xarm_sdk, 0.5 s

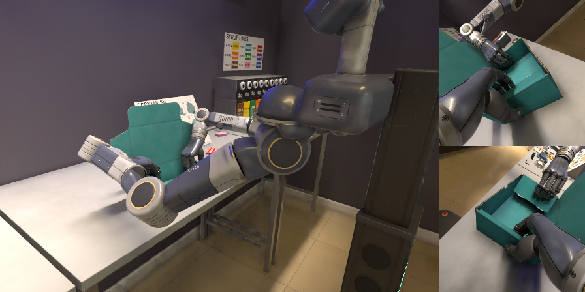R 553 -26 917, -24 -3 -97, -10 99 -1, 3, tips 15 36 124, 21 55 126, 4 54 125, -12 51 121, -27 51 108. L 563 204 934, 3 -30 -95, 2 95 -30, 50, tips 15 -15 125, 21 -79 125, 4 -80 125, -12 -76 122, -28 -78 109. Base. Camera -174 708 1368, 61 -73 -31, -75 -65 4
right.set_servo_cartesian([553.2, -25.7, 916.6, -179.5, -14.3, -174.3])
right.set_gripper_position(27)
right.move_thumb(15.4, 36.5, 123.9)
right.move_index(20.8, 55.4, 125.6)
right.move_middle(3.9, 53.7, 125.2)
right.move_ring(-12.1, 51.0, 121.1)
right.move_little(-27.4, 51.1, 108.4)
left.set_servo_cartesian([563.2, 204.2, 934.2, -162.8, 2.0, 179.5])
left.set_gripper_position(440)
left.move_thumb(15.4, -14.8, 124.5)
left.move_index(21.1, -79.0, 125.2)
left.move_middle(4.0, -80.0, 125.0)
left.move_ring(-12.1, -76.0, 121.6)
left.move_little(-27.6, -77.7, 109.1)
base.move(0.0, 0.0, 0.0)

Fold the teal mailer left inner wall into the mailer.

right.set_servo_cartesian([553.4, -26.7, 909.1, -179.3, -14.8, -174.3])
right.set_gripper_position(3)
right.move_thumb(11.5, 68.5, 108.0)
right.move_index(19.2, 31.4, 113.5)
right.move_middle(4.3, 48.4, 123.3)
right.move_ring(-11.7, 47.4, 119.6)
right.move_little(-27.3, 51.2, 108.4)
left.set_servo_cartesian([565.2, 210.8, 924.2, -175.7, 2.2, 179.7])
left.set_gripper_position(292)
left.move_thumb(15.4, -23.9, 123.5)
left.move_index(21.1, -70.1, 125.3)
left.move_middle(4.1, -71.9, 125.0)
left.move_ring(-12.1, -74.5, 121.6)
left.move_little(-27.7, -71.2, 109.1)
